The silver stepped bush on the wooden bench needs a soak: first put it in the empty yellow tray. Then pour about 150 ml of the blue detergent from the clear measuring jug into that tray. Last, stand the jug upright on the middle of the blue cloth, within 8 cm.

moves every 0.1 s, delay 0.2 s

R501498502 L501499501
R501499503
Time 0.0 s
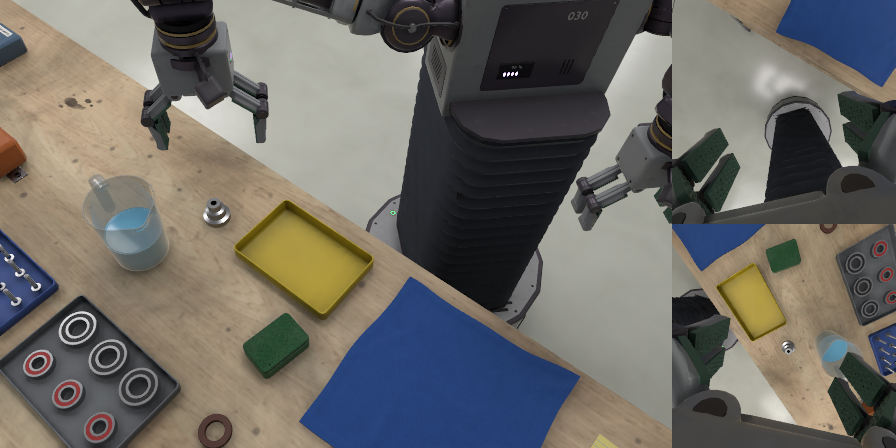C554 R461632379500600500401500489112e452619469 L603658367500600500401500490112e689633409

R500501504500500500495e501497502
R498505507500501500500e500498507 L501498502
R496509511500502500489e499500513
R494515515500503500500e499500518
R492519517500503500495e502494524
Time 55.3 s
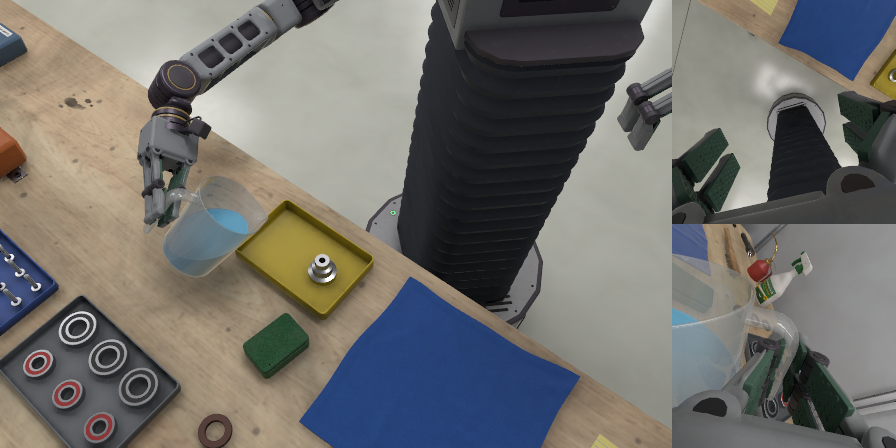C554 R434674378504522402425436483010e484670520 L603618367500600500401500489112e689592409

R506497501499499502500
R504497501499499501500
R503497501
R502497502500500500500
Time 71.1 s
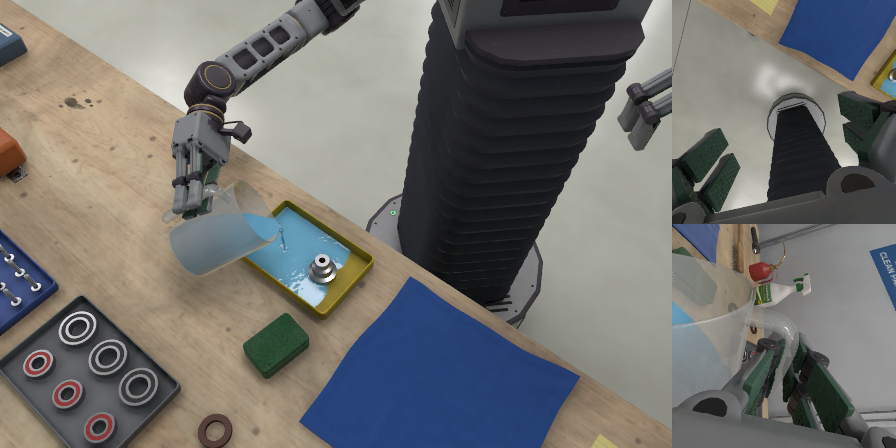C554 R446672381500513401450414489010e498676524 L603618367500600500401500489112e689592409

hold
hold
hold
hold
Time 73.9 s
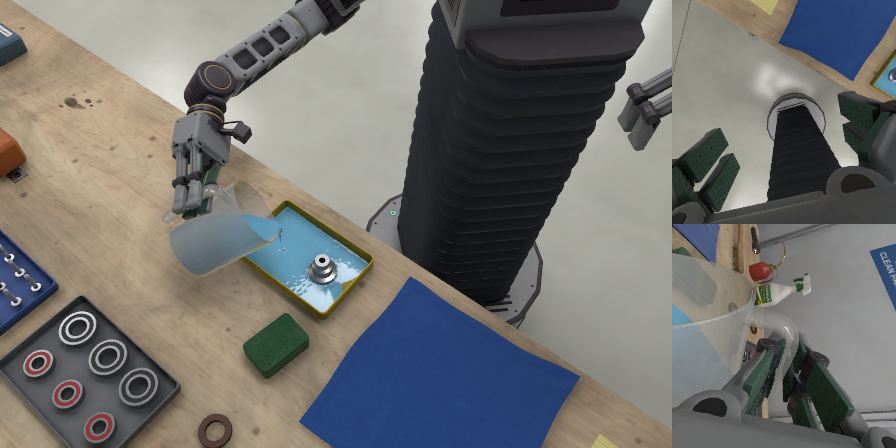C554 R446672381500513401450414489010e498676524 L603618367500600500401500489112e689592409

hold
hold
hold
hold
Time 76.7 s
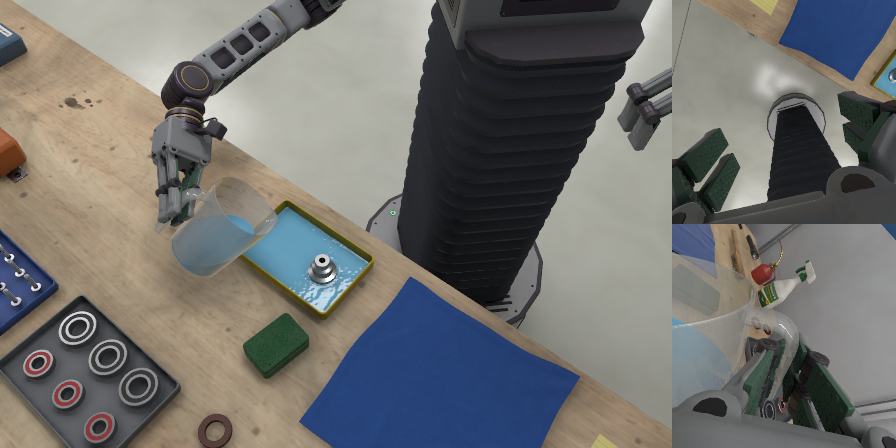C554 R439674379504520402430431483010e488672522 L603618367500600500401500489112e689592409

hold
R501497501500500499500
hold
hold
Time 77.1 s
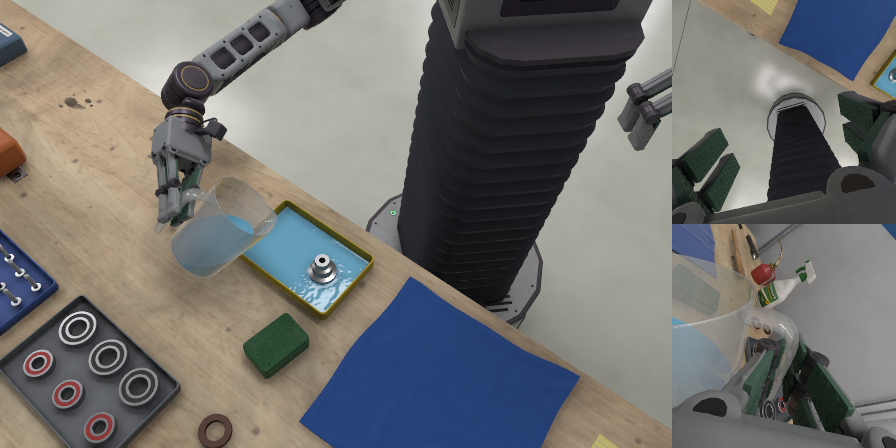C554 R439674379504520402430431483010e488672522 L603618367500600500401500489112e689592409

R501497502
hold
hold
hold
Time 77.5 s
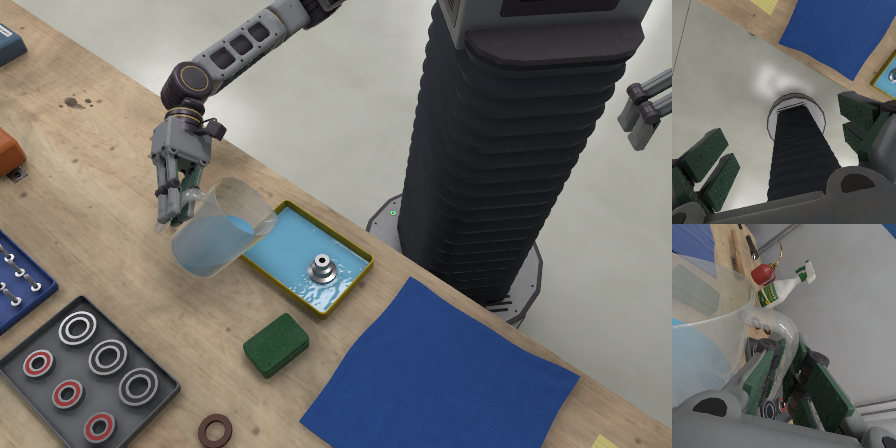C554 R439674379504520402429431483010e488672522 L603618367500600500401500489112e689592409

hold
hold
hold
hold
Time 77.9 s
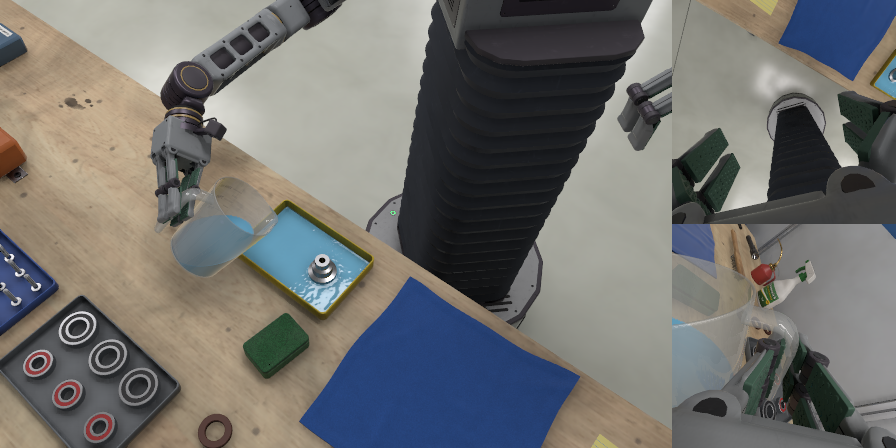C554 R439674379504520402429431483010e488672522 L603618367500600500401500489112e689592409

hold
R501497501500500499500
R501495501500500498500
R501494501500500497500
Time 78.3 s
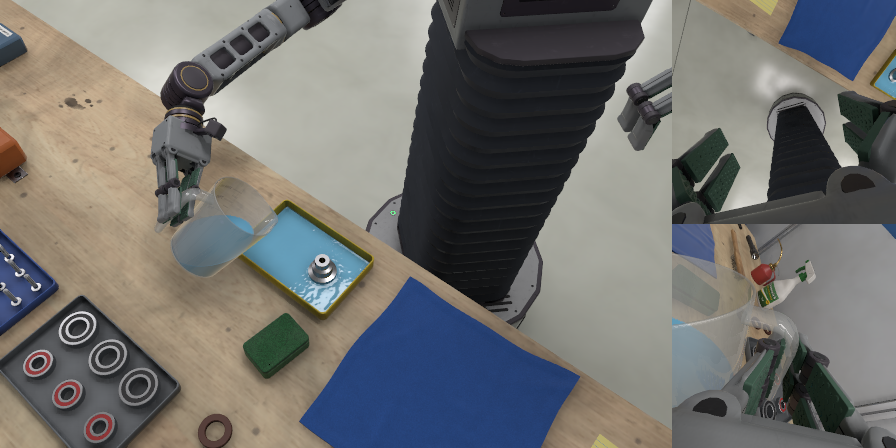C554 R439674379504520402429431483010e488672522 L603618367500600500401500489112e689592409

R501492501501500496500
R502491500502500494500
R502490500502500493500
R503490499502500492500e488490500
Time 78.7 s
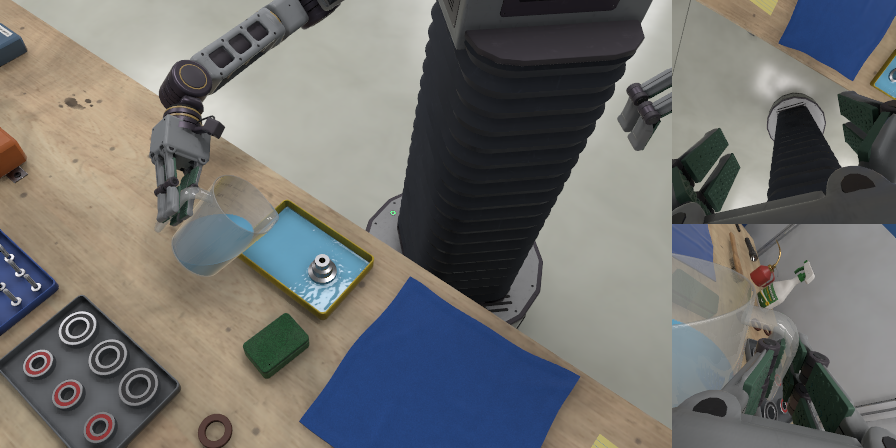C554 R439673379505521402427434482010e487671522 L603618367500600500401500489112e689592409

R505490499502500491500
R506491499503500490500
R509492499503500490500
R512493497503500489500
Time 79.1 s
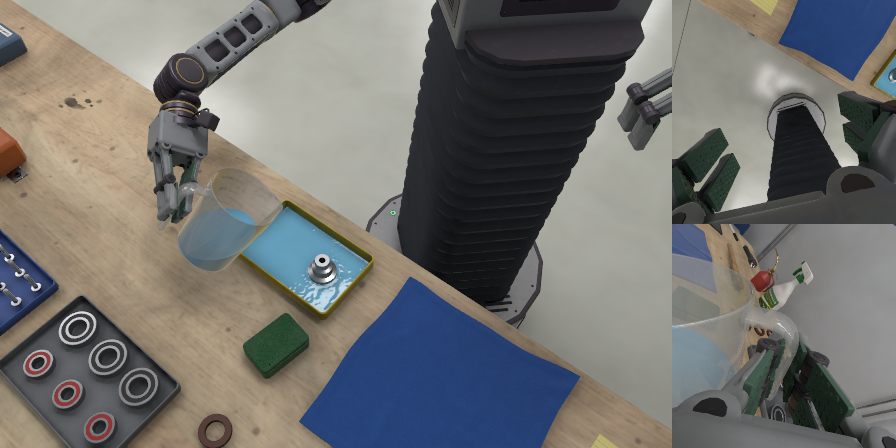C554 R440670378507523403420443480010e483667522 L603618367500600500401500489112e689592409

R516495497503500488500e489489500
R518495496503500488500
R519497496503500489500
R520498495503500490500e496500495
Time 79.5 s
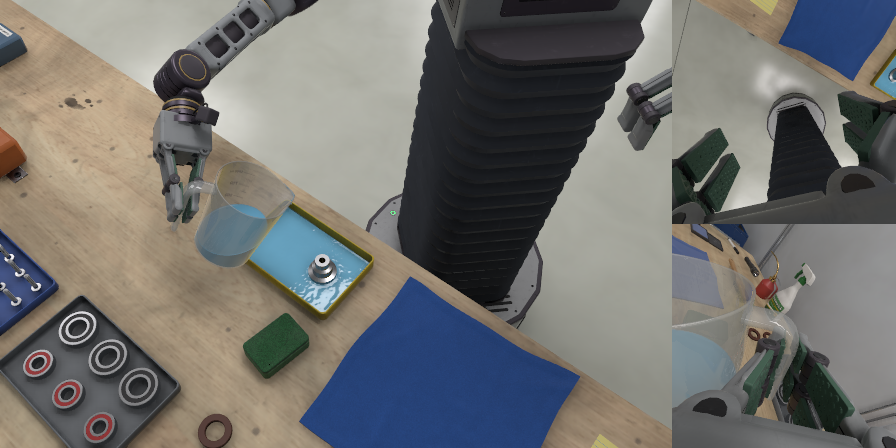C554 R443668376511526404413455478010e480663523 L603618367500600500401500489112e689592409

R520500494503500490500e500507492
R520501492503500490500
R521502490503499491500
R522503488503499491500
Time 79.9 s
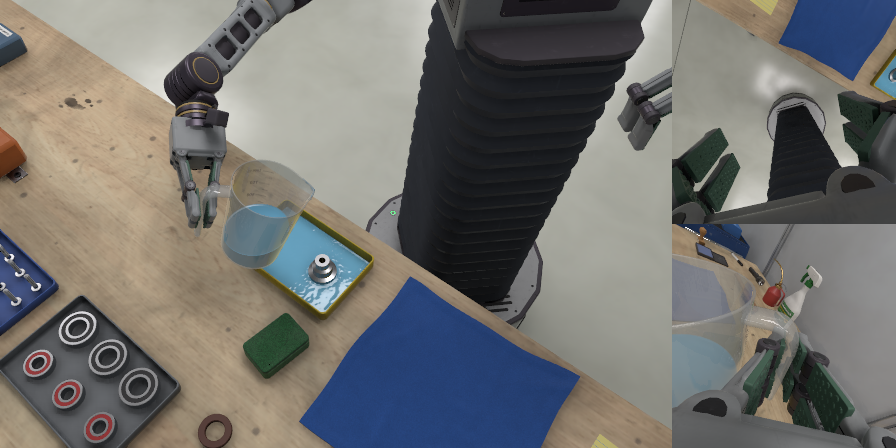C554 R452668373515528405407471477010e479663522 L603618367500600500401500489112e689592409

R523502486502500491500
R524502485502500491500
R524501483502500492500
R524500482502500493500
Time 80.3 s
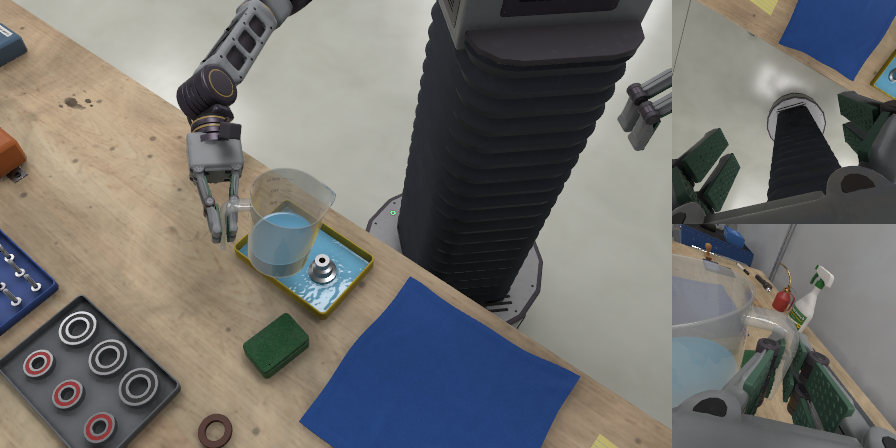C554 R459671369519529406405482476010e476662519 L603618367500600500401500489112e689592409

R525500482502500494500
R526500482502499494500
R526499482502499495500
R525499483501500496500
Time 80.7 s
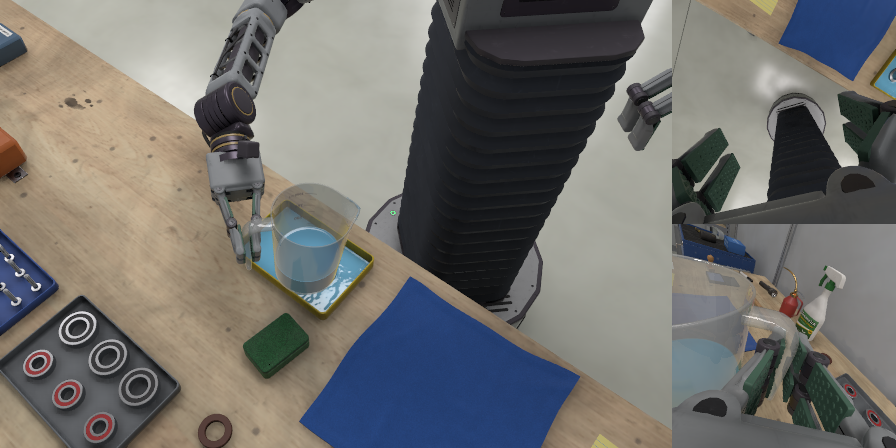C554 R470672359521530407403492476010e471661513 L603618367500600500401500489112e689592409

R526499482501500497500
R526499482501500497500
R526499481501500497500
R526501481501500497500
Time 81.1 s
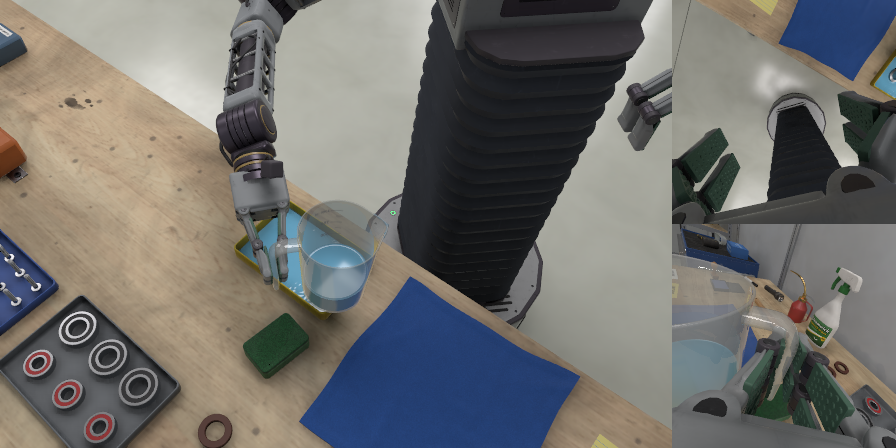C554 R480673351523530407403497475010e467662506 L603618367500600500401500489112e689592409

R525502481501500497500
R525502480501499497500
R526502480500499497500
R526503480500500497500
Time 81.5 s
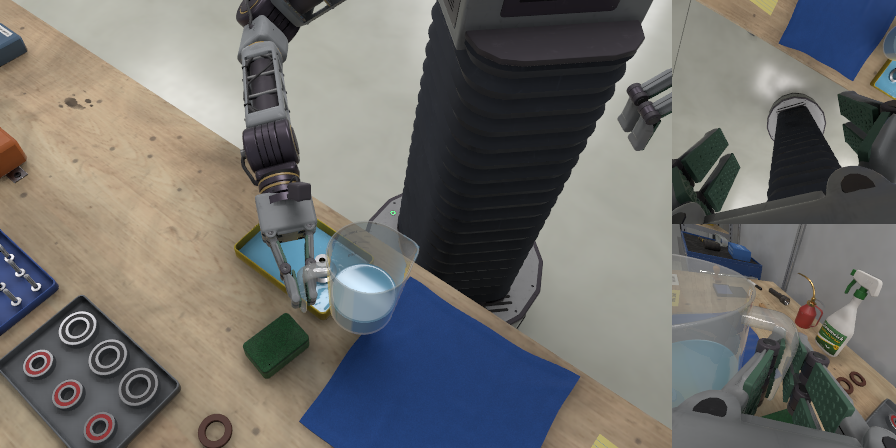C554 R491675342523530408403499476010e468667496 L603618367500600500401500489112e689592409

R525505480
R525504480501500498500
R525504480
R524503480
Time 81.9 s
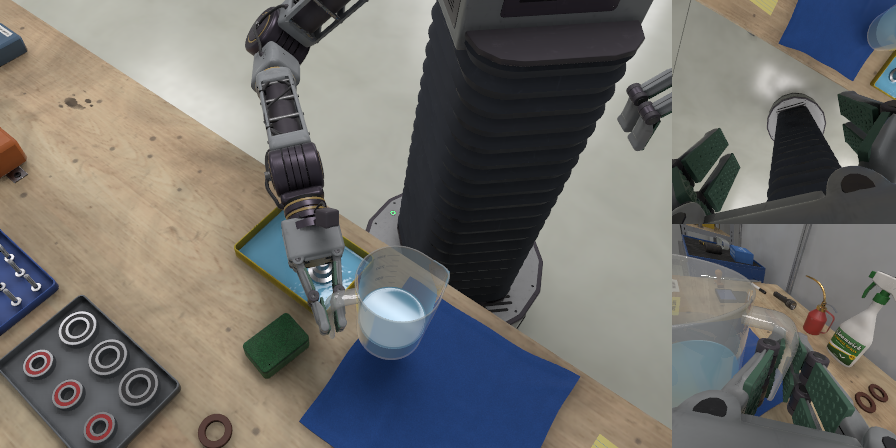C554 R500677334524530408403501476010e473675485 L603618367500600500401500489112e689592409

R523505480
R523507481
R523510482
R521512484
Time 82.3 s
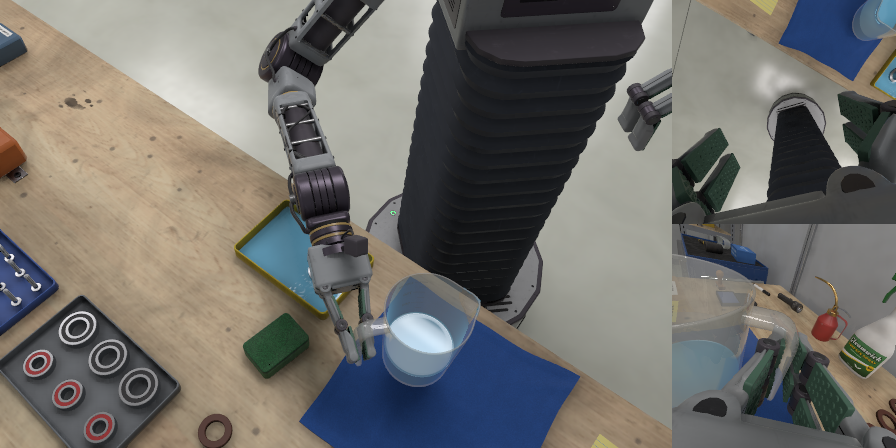C554 R510680324524530408403501476010e480681475 L603618367500600500401500489112e689592409

R517514487
R512515492
R508515496
R505513499
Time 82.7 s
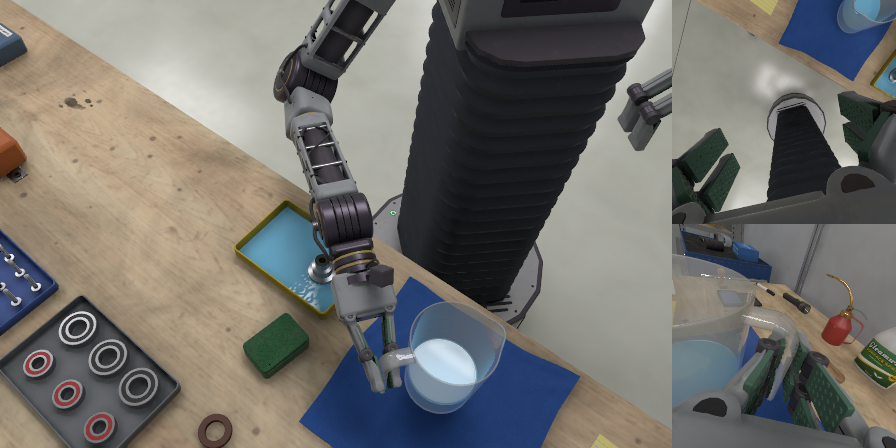C554 R518686316524530408403501476010e487685467 L603618367500600500401500489112e689592409

R503512500
R502510501
R502507501501500498500
R501505501
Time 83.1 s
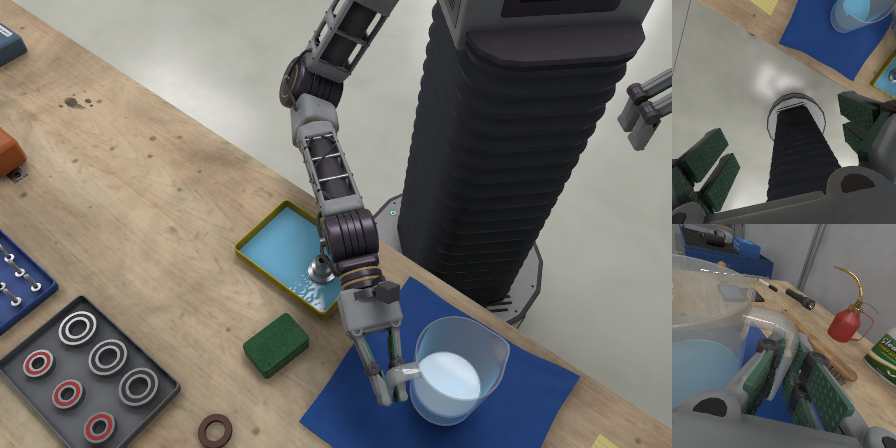C554 R520693314524530408403502476010e489686466 L603618367500600500401500489112e689592409

R501502501500500498500
hold
hold
hold
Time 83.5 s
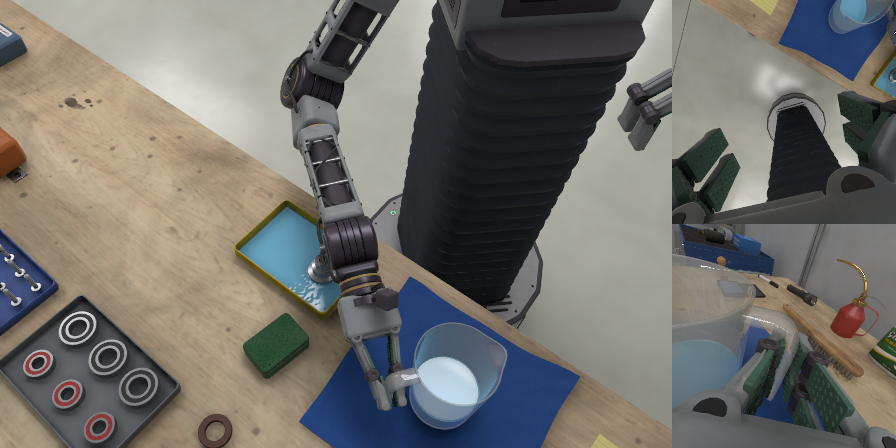C554 R521697314524530408403502476010e489687466 L603618367500600500401500489112e689592409

hold
R501497502500500498500
hold
hold
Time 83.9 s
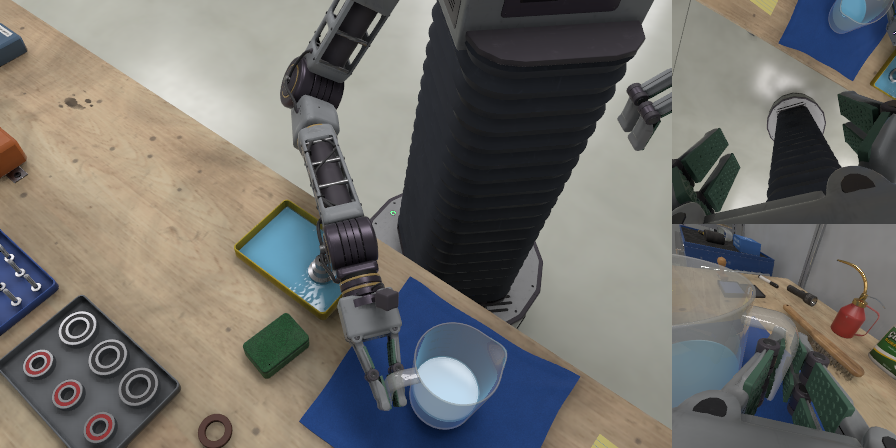C554 R521697314524530408403502475010e489687467 L603618367500600500401500489112e689592409

hold
hold
hold
hold
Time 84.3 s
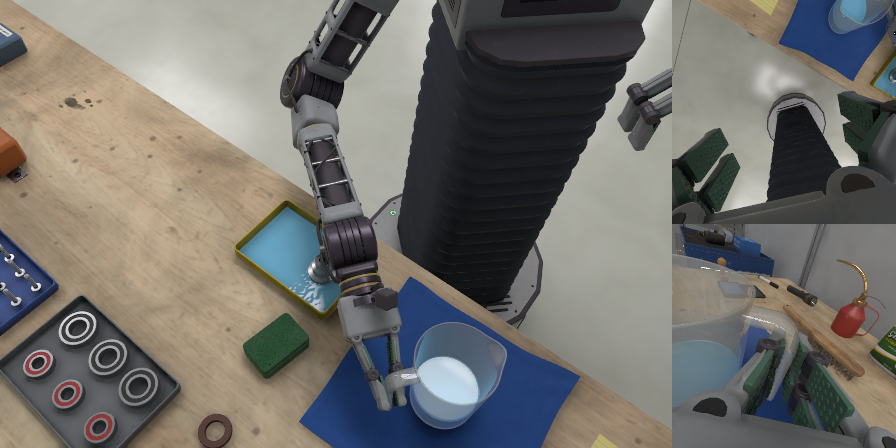C554 R521697314524530408403503475010e489686467 L603618367500600500401500489112e689592409

hold
R501498501
hold
R501499501
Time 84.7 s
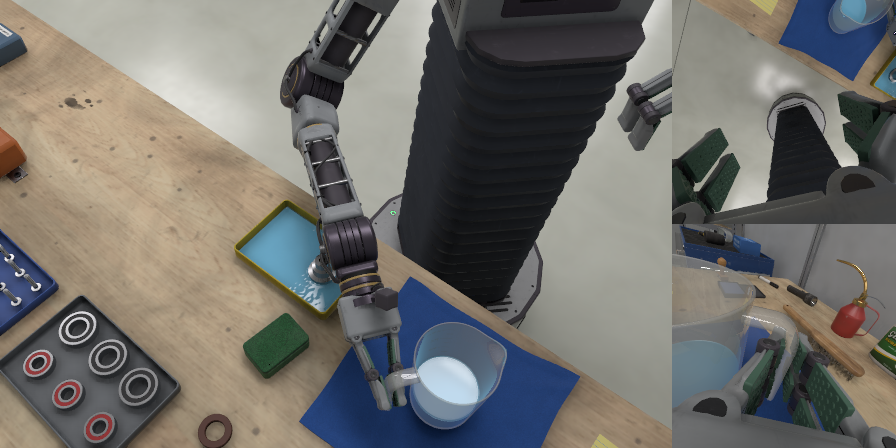C554 R521697314524530408403503475010e489686467 L603618367500600500401500489112e689592409

R501500502
R501501502
R501501502
R501500501
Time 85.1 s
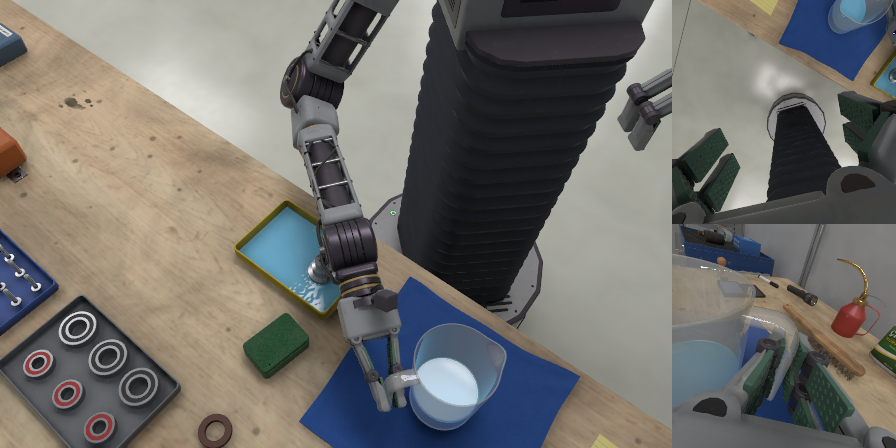C554 R520697314524530408403503475010e489686467 L603618367500600500401500489112e689592409

R501500501
hold
hold
hold
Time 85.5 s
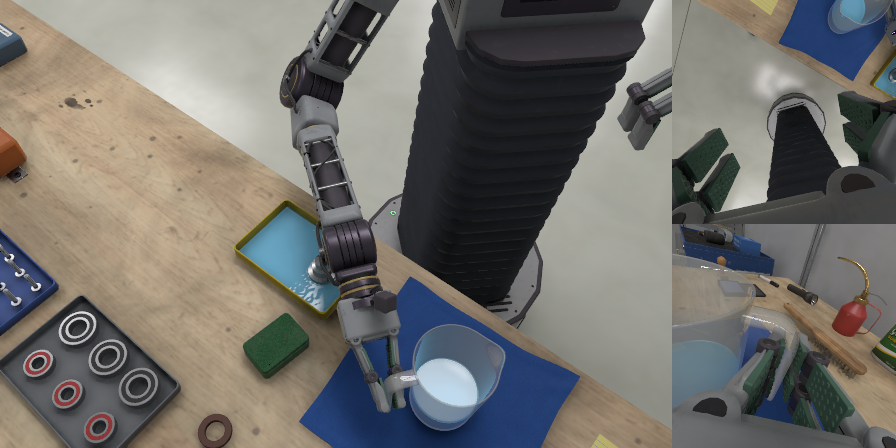C554 R520698314525530408403504475010e489686466 L603618367500600500401500489112e689592409

R501499502
hold
R501500502500500501514
R502500501500500501506
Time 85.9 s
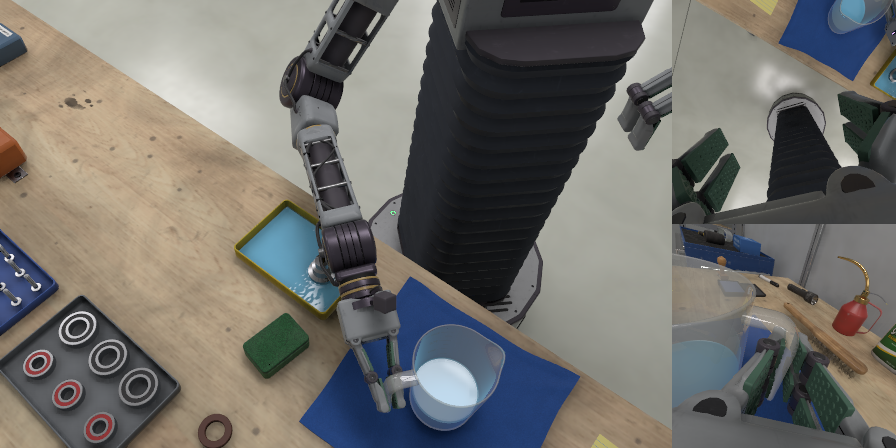C554 R520698314525530408403504475010e489686467 L603618367500600500401500489112e689592409

hold
R501498501
R500498501500500500510
R499498501
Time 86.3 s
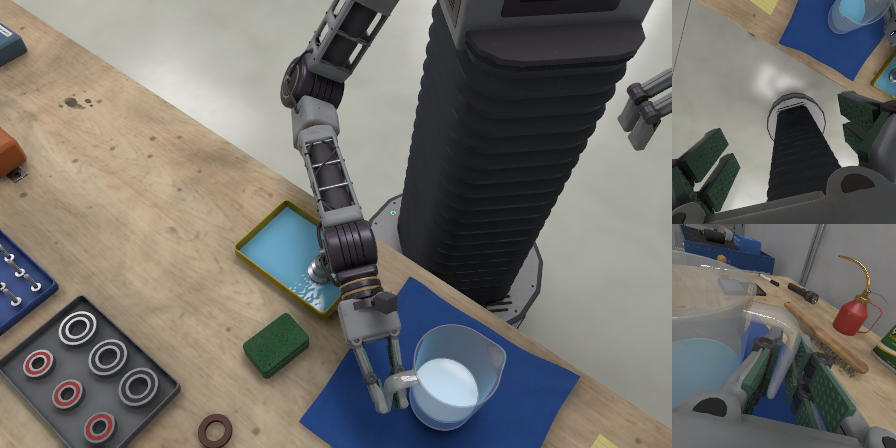C554 R521699314524530408403503475016e489687467 L603618367500600500401500489112e689592409

R498498501
hold
hold
R501497502
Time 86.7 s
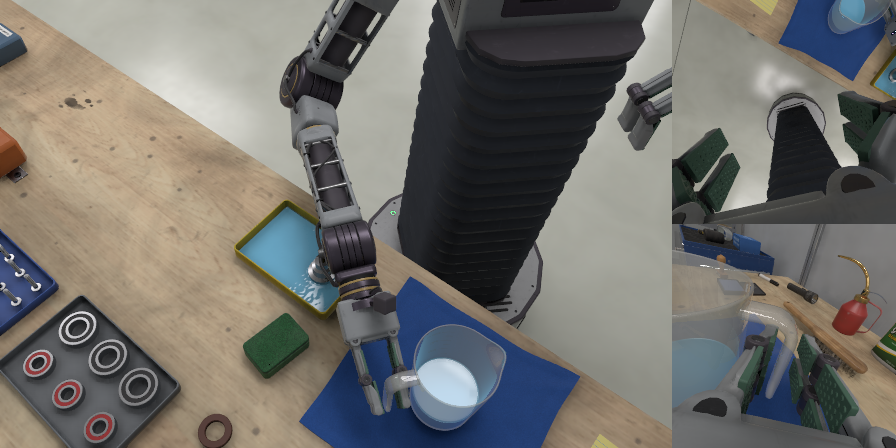C554 R520699314524530408403503476026e489686466 L603618367500600500401500489112e689592409

R500497503
R500496506
R499495509
R498494512
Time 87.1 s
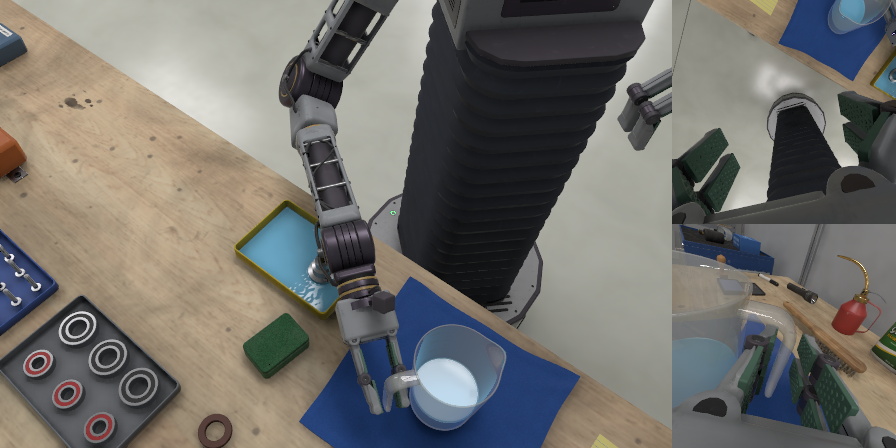C554 R520699314524530408403503475026e488686467 L603618367500600500401500489112e689592409

R497494515
R496493517
R496493518500500500504
R496492517e497498513
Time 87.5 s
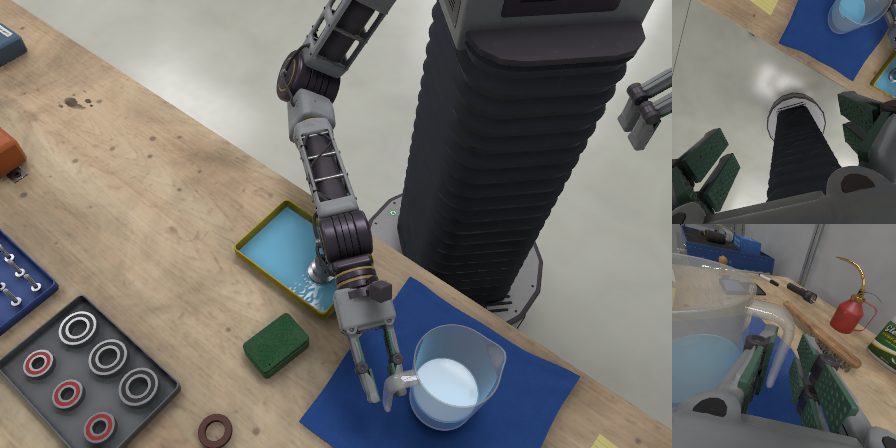C554 R519697318524530408403503476026e487686471 L603618367500600500401500489112e689592409

R497492517500500500506
R497489515
R495486513500500500507
R495482511
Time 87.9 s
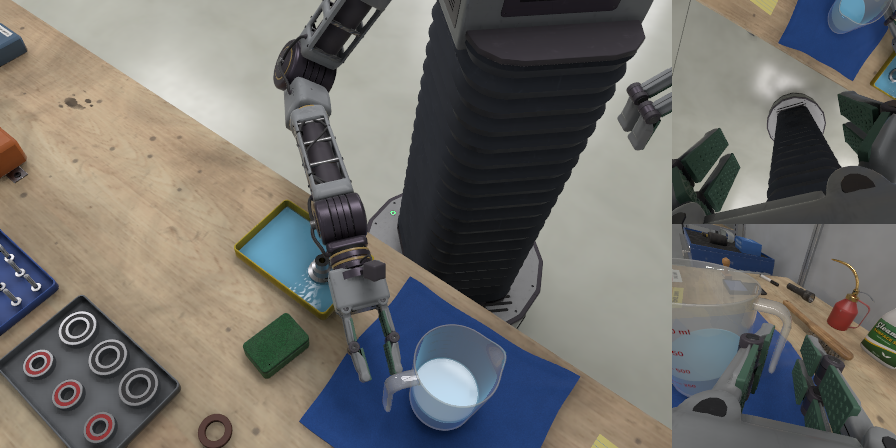C554 R517695325524530408403503476036e485685478 L603618367500600500401500489112e689592409

R496481510499500501509
R497480508
R497481506500500500510
R497480504
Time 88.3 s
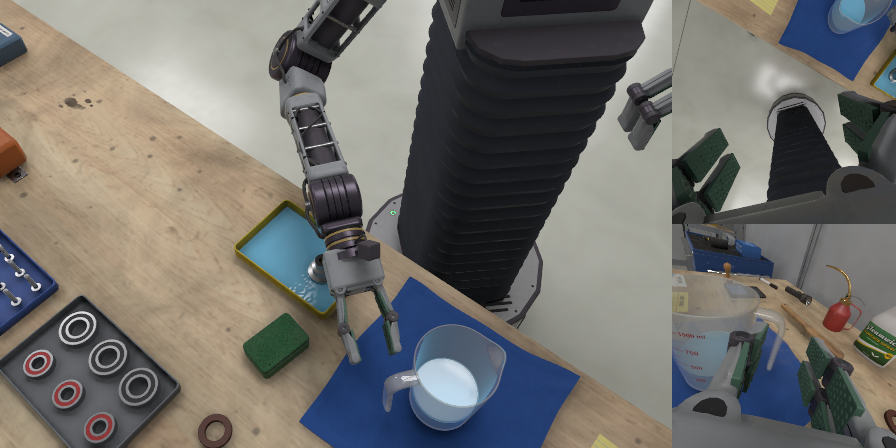C554 R514689330524530408403503476054e483683482 L603618367500600500401500489112e689592409

R498481504500499500510
R498481503
R497481502500500500509
R498481502
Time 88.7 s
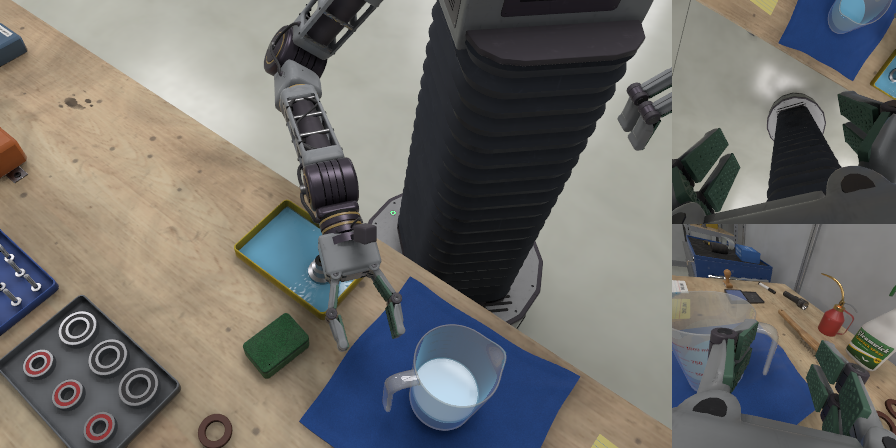C554 R513682332524530408403503475075e480681483 L603618367500600500401500489112e689592409

R499481503500500500504
R499484502
R499487502
R500491501
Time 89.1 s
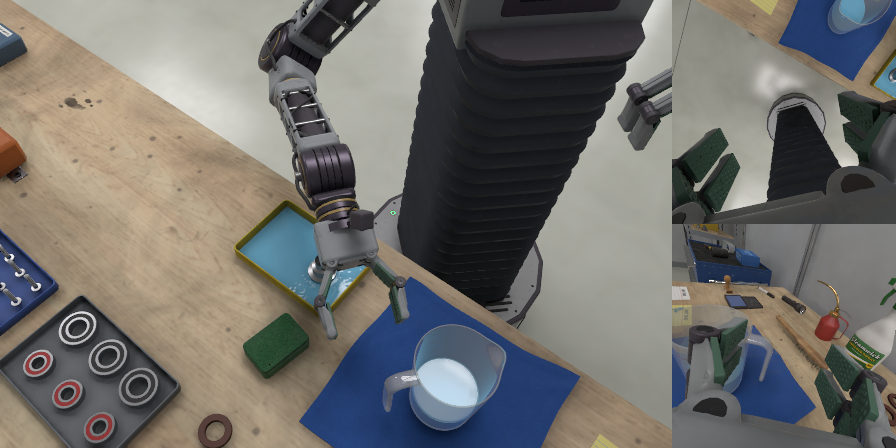C554 R512675332525531408403503475089e478679482 L603618367500600500401500489112e689592409

hold
R501496500
R501497501499500500505
hold
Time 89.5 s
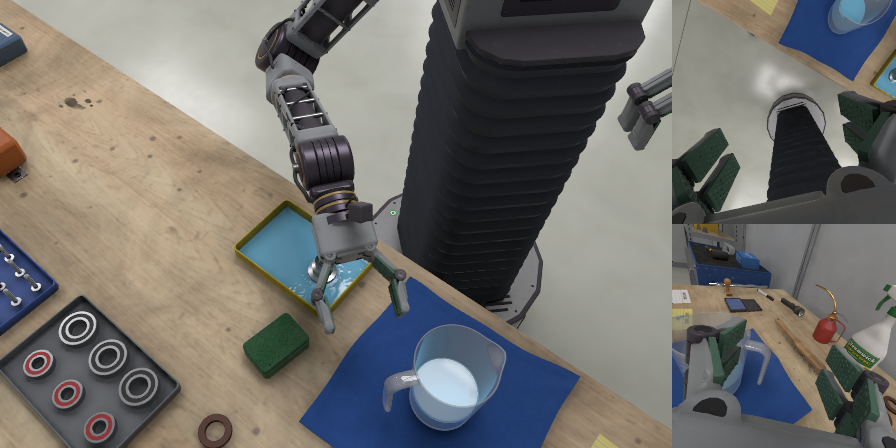C554 R511671332525531408403503475088e477678481 L603618367500600500401500489112e689592409

hold
R501498501500500500497
hold
hold
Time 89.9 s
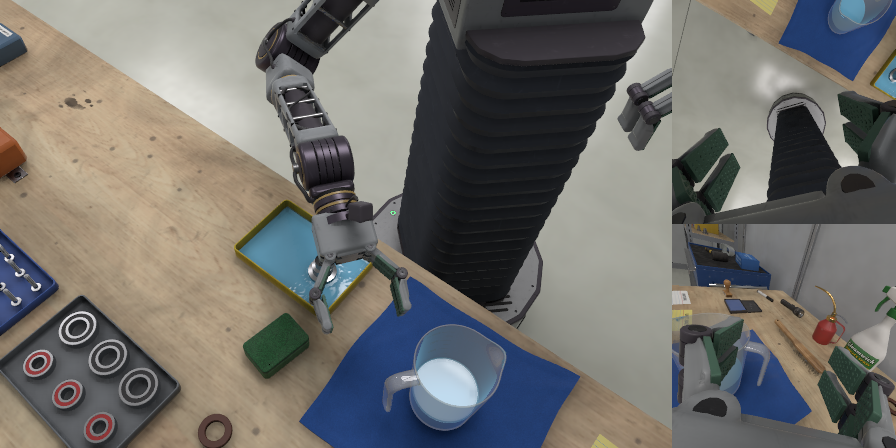C554 R511671332525530408403503475093e477679481 L603618367500600500401500489112e689592409

hold
hold
hold
hold
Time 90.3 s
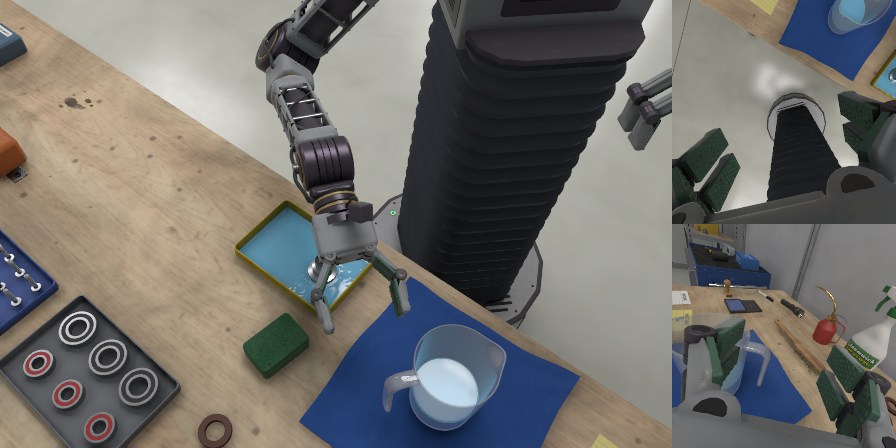C554 R511671332525530408403503475090e477679481 L603618367500600500401500489112e689592409

hold
hold
hold
hold
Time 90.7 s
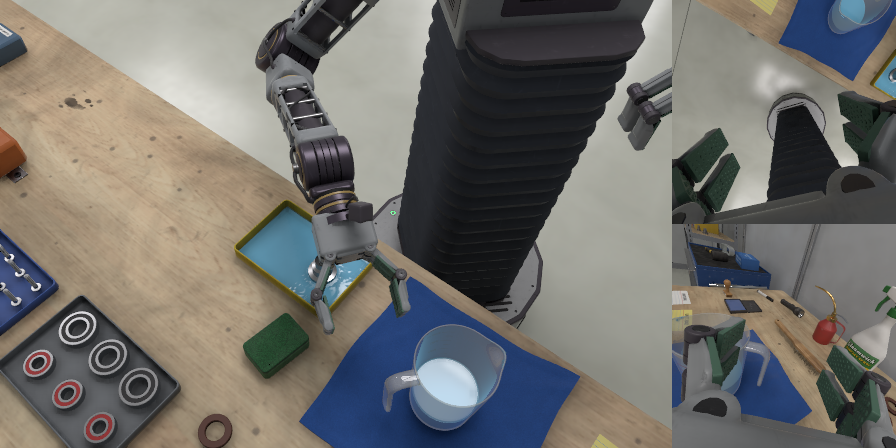C554 R511671332525530408403503475090e477679481 L603618367500600500401500489112e689592409

hold
hold
hold
hold
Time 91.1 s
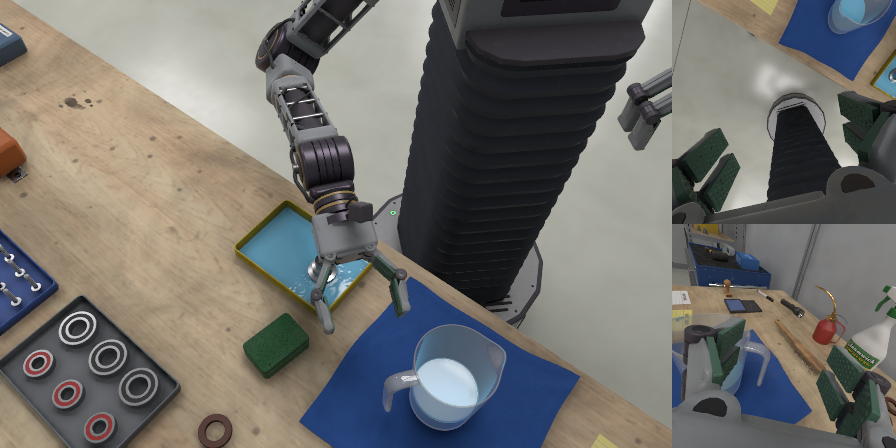C554 R511671332525530408403503475090e477679481 L603618367500600500401500489112e689592409

hold
hold
hold
hold
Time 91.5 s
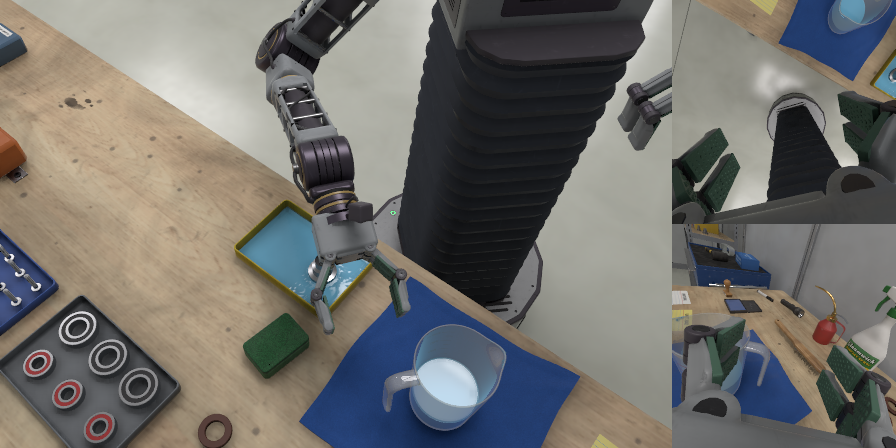C554 R511671332525530408403503475090e477679481 L603618367500600500401500489112e689592409

done
